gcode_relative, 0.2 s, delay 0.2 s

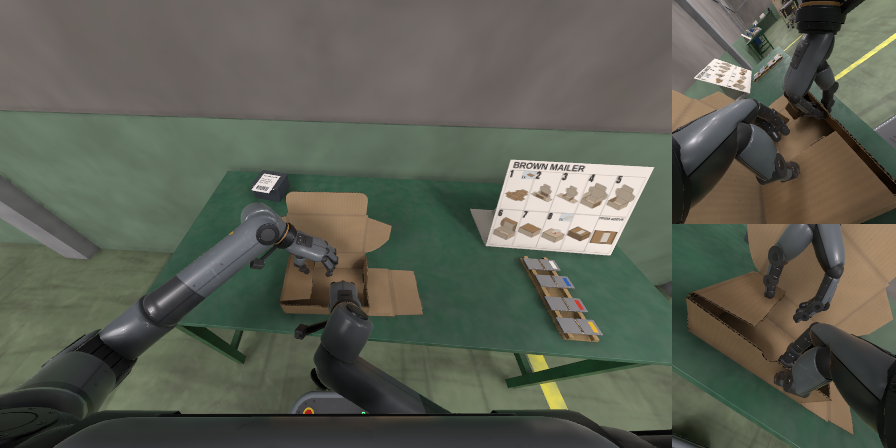R 357 -6 61, 3 0 -100, 100 -2 3, 0, tips 17 37 123, 24 50 124, 6 52 124, -13 51 121. L 442 52 111, -1 -8 -100, 3 100 -8, 44, tips 17 -17 123, 26 -77 125, 6 -78 125, -15 -78 121. Base. Head 0 49. Camera 127 0 667, 66 0 -75, 0 -100 0

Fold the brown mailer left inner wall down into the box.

T2 G91 G1 X0.3 Y-0.7 Z-5.1 A1.0 B-0.1 C0.0 S43.2
